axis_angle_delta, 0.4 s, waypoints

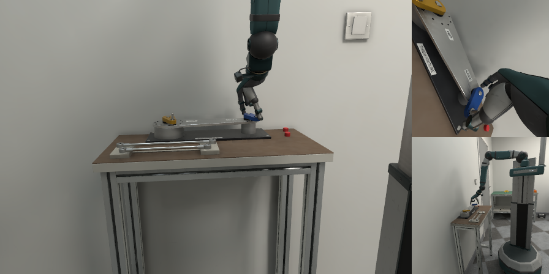R 214 -535 925, -20 -14 -97, 56 -83 0, 59, tips 15 -4 124, 15 97 126, 6 44 73. Base. Camera 154 378 1083, 22 -94 -25, -98 -22 -2

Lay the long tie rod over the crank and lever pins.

position: 2.5 1.9 3.8; rotation: 0.61 -0.66 -0.44 4.7; gripper: 3.9; thumb: 0.0 1.5 0.0; index: 0.0 -1.4 0.0; middle: 0.0 0.0 0.1
base: 0.0 0.0 0.0
